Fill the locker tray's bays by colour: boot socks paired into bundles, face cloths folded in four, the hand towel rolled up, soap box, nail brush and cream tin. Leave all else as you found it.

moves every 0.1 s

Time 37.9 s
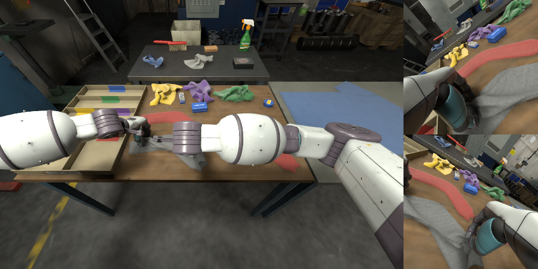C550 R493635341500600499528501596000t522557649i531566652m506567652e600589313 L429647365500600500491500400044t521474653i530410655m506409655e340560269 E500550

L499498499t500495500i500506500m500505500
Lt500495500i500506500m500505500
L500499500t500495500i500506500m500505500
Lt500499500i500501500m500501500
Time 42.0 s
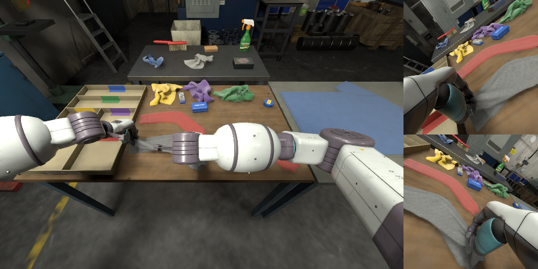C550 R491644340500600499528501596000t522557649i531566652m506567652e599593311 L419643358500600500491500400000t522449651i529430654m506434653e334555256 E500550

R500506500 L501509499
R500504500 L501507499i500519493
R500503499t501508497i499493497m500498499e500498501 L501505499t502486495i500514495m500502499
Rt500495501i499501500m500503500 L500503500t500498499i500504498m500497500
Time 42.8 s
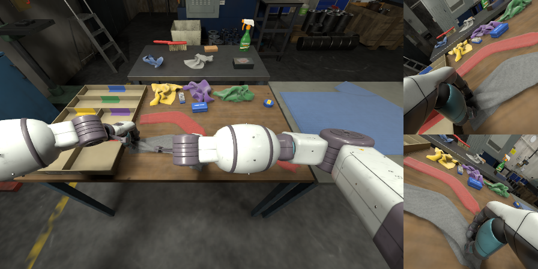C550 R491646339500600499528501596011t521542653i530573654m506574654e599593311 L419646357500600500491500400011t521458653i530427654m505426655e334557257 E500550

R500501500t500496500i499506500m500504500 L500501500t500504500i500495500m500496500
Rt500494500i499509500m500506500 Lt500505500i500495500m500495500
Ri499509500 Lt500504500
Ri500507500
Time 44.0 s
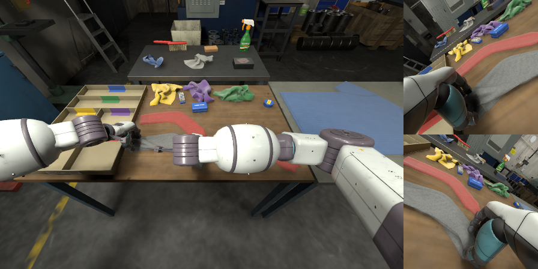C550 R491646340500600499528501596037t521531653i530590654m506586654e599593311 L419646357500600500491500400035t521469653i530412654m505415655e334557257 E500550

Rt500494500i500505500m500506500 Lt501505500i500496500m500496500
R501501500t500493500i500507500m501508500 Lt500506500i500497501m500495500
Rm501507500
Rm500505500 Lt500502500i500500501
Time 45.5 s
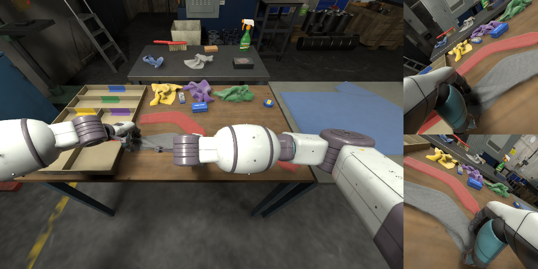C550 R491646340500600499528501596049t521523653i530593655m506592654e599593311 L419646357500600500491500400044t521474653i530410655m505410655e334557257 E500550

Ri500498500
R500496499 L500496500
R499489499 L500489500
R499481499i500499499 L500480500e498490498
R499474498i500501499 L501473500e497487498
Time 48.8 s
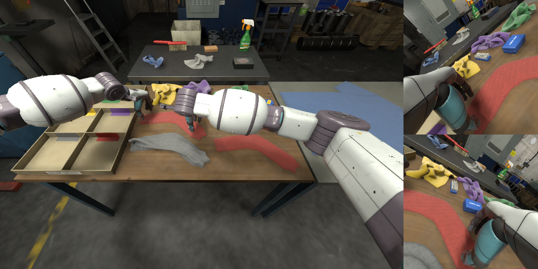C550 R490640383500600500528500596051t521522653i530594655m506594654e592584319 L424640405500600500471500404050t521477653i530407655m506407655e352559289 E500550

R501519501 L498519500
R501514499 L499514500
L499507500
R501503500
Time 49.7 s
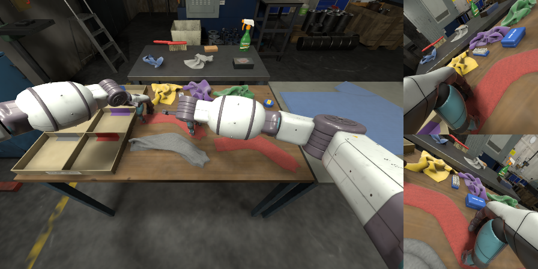C550 R490647383500600500528500596051t521522653i530594655m506594654e592586318 L423647406500600500471500404050t521477653i530407655m506407655e353562289 E500550

R500503500 L500503500
R500504500 L500504500
R500504500 L500504500
R500504500 L500505500
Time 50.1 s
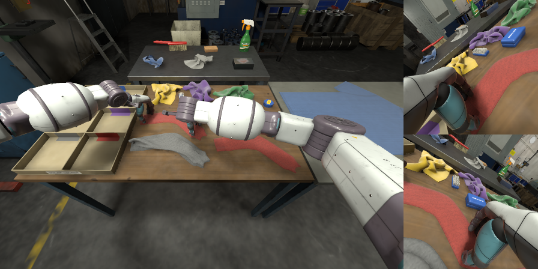C550 R490647384500600500528500596051t521522653i530594655m506594654e592587318 L423647406500600500471500404050t521477653i530407655m506407655e353562289 E500550

R500504500
L500504500t501501500
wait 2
Rt500502500i500497500m500497500 Lt500499500i500501500m500501500
Rt500507499i500496499m500498499 Lt501493499i500505499m500503499
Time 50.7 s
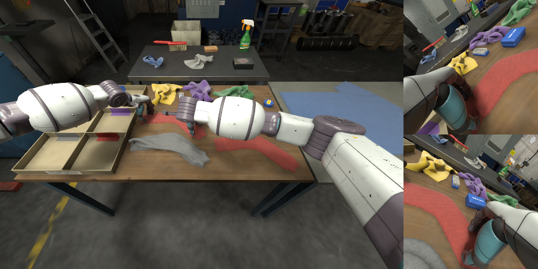C550 R490647384500600500528500596050t521523653i530593655m506593654e592587318 L423647406500600501472501404049t521476653i530407655m506407655e353562289 E500550

Rt501514498i500491499m500496499 Lt501487498i500509498m500505499
R500503500t501518497i500489498m500495499 Lt501483497i500512498m500506499
Rt502522495i500485497m500493499 Lt502479495i500514497m500508498
R500503500i500488498m500493499 Li500511498m500507498
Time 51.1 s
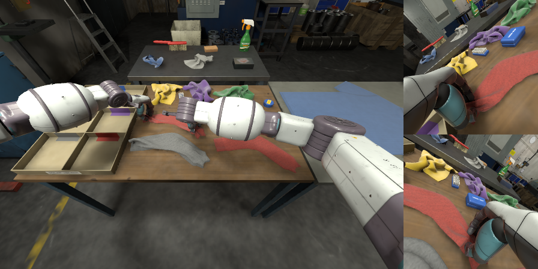C550 R490648383500600500529500596017t523545649i530579652m506586653e592587318 L423648406500600500471500404016t523455649i530422652m506416653e353562289 E500550

Rt500506499i500494500m500495500 L499503500t500494500i500506500m500505500
R500502500t499496502i500500501 Lt499504502i500500501m500502501
R499503500t499493503i500502501m500499501 L500503500t499507503i500497502
Rt499493502i500503501m500499501 Lt499506503m500501501
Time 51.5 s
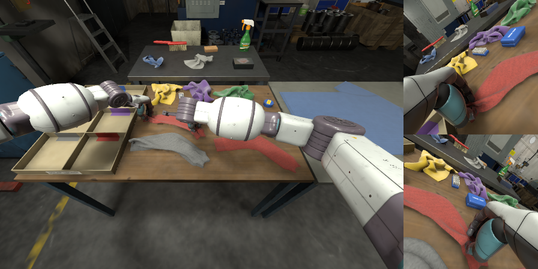C550 R490648384500600500529500596015t522543651i530577652m506582653e592587318 L423648406500600500471500404014t522456650i530425652m506419653e353563289 E500550

Rt500495502 Lt499505502
R500504500t500495502i500503502 Lt499505502
Rt500495502 Li500497501
Rt500493501i500505501m500502500 L499505500t500507501i500495501m500498500
R500504500t500491501i500507501m500503501 Lt500510502i500493502m500496501
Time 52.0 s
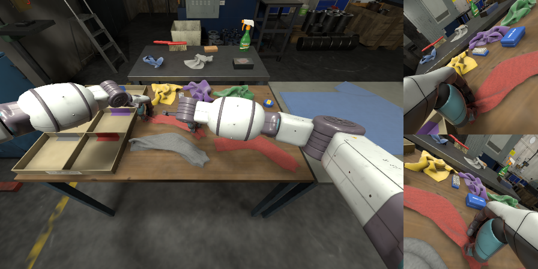C550 R490647384500600500528500596020t522539652i530578654m506582654e591587318 L423648406500600500471500404017t522459652i530423653m506420654e353563290 E500550

Rt500491501i500508501m500504501 Li500492502m500495501
Rt500492501i500507501 L499504501t499510501i500492501
R500504501t500493501i500506501 Lt499509501i500493501
Rt500494501i500505501
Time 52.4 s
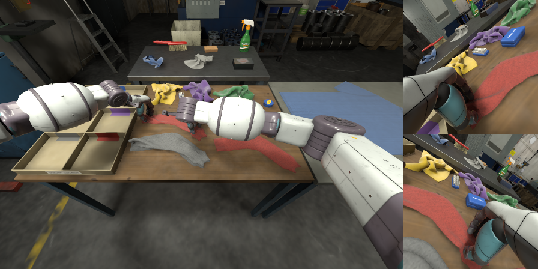C550 R490647384500600500528500596032t522532653i530584654m506585654e592587318 L423647406500600500471500404032t521468653i530416654m506415655e353562290 E500550

Rt500494501m500502500 Lt500506501i501496501
Rt500501500i500498500m500498500 Lt500498500i500502500m500503500
R500504501t500507499i500496499 L499504500t501493499i500503499m500502499
Rt501517497i500490498m500494499 Lt501485497i500508498m500504498
R500503501t502525493i500486496m500493497 Lt502480495i500511497m500505498
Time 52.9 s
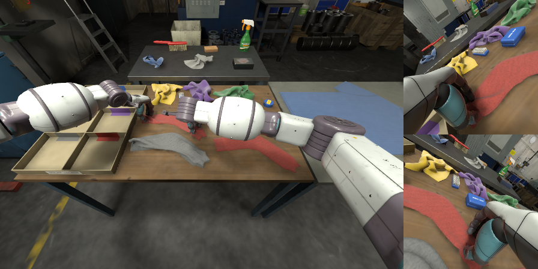C550 R490647384500600500528500596025t522537652i530581653m506583654e592587318 L423647406500600500471500404024t521463652i530419653m506418653e353562289 E500550

R500503500t502523493i500486496m500492497 Lt502478493i500513496m500507498
Ri500490497m500493498 L500503501t502483494i500511497m500506498
R500502500t501506499i500494499m500496500 L500502500t501491497m500505499
Rt500502500i500496500 L500502500t500495499i500505500m500503500
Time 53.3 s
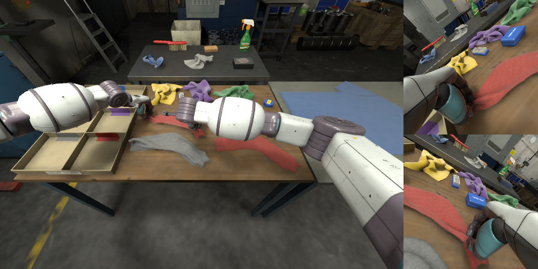C550 R490648384500600500529500596000t523553648i530572652m506574651e592587318 L423648406500600500471500404002t523448648i530428651m506425651e353563289 E500550

R500503500t500499501i500497500m500500501 L500503500t500497500i500504500
Rt500497502i500499501 Lt499500501i500502500m500501501
Rt500495503i500501501m500500502 L500505500t499502501i500500501m500500501
Rt499494502i500502501 Lt499504502i500499501
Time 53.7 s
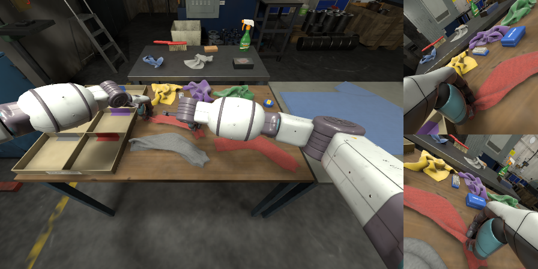C550 R490648384500600500529499596003t522550650i530571653m506574653e592587318 L423648406500600501471501404002t523450650i530429652m506426653e353563289 E500550

Rm500501501 Lt499504502i500498501m500499501
Rt500494502i500503502m500502501 L500504500t499504502i500497501
Rt499495502i500502502m500500501 Lt500499500i500500501m500501500
Rt500499501i500502501 Lt501493498i500504499m500504499
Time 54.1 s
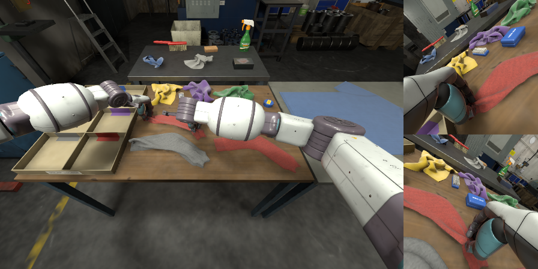C550 R490647384500600500528499596007t522545652i530572654m506574654e592587318 L423648406500600500471500404005t522452651i530428653m506425653e353563289 E500550

Rt501507498i500498499m500497499 Lt501492497i500505499
Rt501510497i500496498m500496498 Lt501494498
R500504501t502515495i500492497m500495498 Lt501488496i500508498m501504499
Rt502517494i500489496m500494498 Lt502482493i499512496m501506498
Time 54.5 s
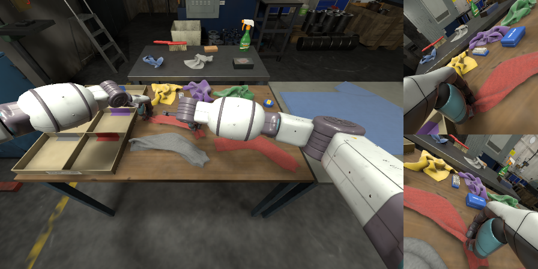C550 R490648384500600500528500596000t522551650i530570653m506571653e592587318 L423648406500600500471500404000t522450651i530430653m506428653e353563289 E500550

Rt502518493i499488496 Lt502481492i499512495m500506498
Rm500495499 Lt502480492i499513495m500506498
Rt502518492i499486495 L499504500
Rt503519492m500495498 Li500514495
R500504500i500486495 Lt503479492m500505498
Rt503520492
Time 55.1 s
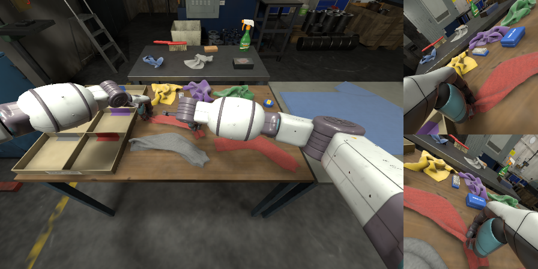C550 R490648384500600501528499596000t522552651i529570653m506567652e591587318 L423647406500600500471500404000t522449651i529430653m506431653e353563289 E500550

Ri500485495 Li500515495m500506498
Ri500485494m501496498 Lt502479491i500516494
Rt503520492m501495498 Lt502478491
Lm501506497
Ri499485494 Li499516494
R497501501 L500502500
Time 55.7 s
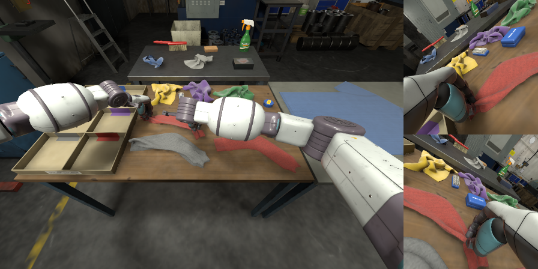C550 R490647384500600501529499596000t522553651i530570654m506567652e592587318 L423647406500600500471501404000t522449652i530430654m506432653e353563289 E500550

R494498501i499484494 L500499500
R493492502 L501494499
R493486503t503521491m500494498 L502487499
R495482502 L505482498
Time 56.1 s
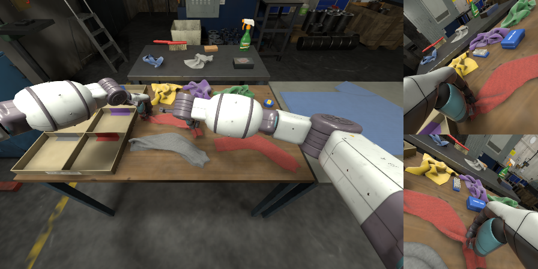C550 R488643384500600500528500596000t522553651i529569654m506566653e590586318 L424644405500600500471500404000t522449652i530430654m506432653e353562288 E500550

R497482500 L506480498
R499481499i500484493e501490504 L507481497
R501478500e503487505 L507479498
R505473498e507486503 L509475497
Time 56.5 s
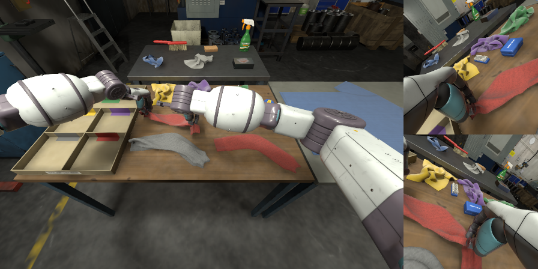C550 R488635384500600500528500596000t522553651i529569654m506566653e590582320 L427635404500600500471500404000t522449652i530430654m506432653e352559288 E500550

R509470496e511487501 L512469496
R513468494e514485500 L515466494
R516470493e516486499 L516468493
R519474492e518488497 L517475493
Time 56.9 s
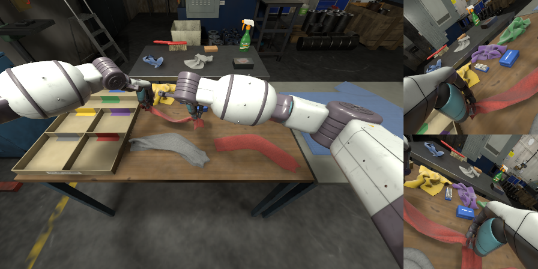C550 R493623382500600501528499596000t522553651i529569654m506566653e595577321 L432623402500600500471500404000t522449652i530430654m506432653e351555289 E500550

R520481492e520491495 L517481493
R521490492e520495493 L518490493
R521496493e521497491 L520495492
R523501492e522499490 L521500491
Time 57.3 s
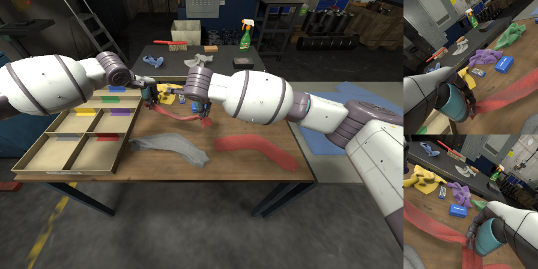C550 R501619378500600500528500596000t522553651i529569654m506566653e603575318 L440619399500600500471500404000t522449652i530430654m506432653e352553290 E500550

R523501491 L523500491
R524502491 L523501491499500500500e507500509
R524500491 L524499491e508498509
R526500491 L526500490e508500509
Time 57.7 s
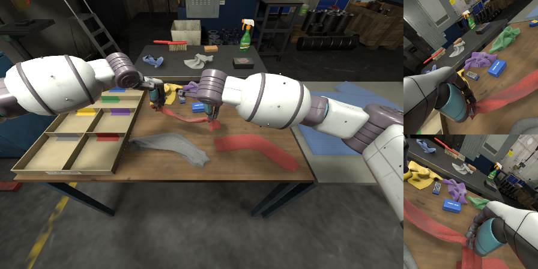C550 R511619374500600500528500596000t522553651i529569654m506566653e612574313 L449619395500600500471500404000t522449652i530430654m506432653e355553293 E500550

R529500490 L528501488e509503510
R530501490499500500500 L530501487e510504511
R531500490 L532500488e512503512
R533500488 L534500488
